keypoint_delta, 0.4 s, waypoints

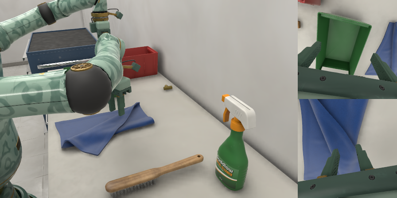R -119 388 682, 1 100 0, 74 0 -67, 36. L -198 263 979, 0 100 0, 36 0 -93, 110. Camera 1351, -1 46 89, 100 3 0

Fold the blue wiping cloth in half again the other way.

R448513377481500478514500515 L500500500500500500500500500
